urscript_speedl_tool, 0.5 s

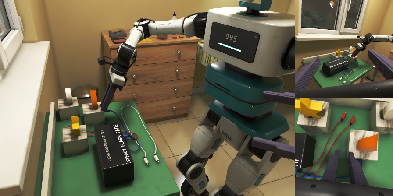R -181 523 828, -40 91 -14, -27 3 96, 23. L 267 285 414, -87 7 48, 44 -34 83, 128. Base. Camera 1366, 1 50 87, 100 -2 0

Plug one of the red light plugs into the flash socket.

speedl(in_tool([0.207, -0.033, 0.131, 0.03, -0.08, 0.15]), a=5) # right
rq_move(212) # right
speedl(in_tool([0.000, 0.000, 0.000, 0.00, 0.00, 0.00]), a=5) # left
rq_move(0) # left
set_base([0.000, 0.000, 0.000])
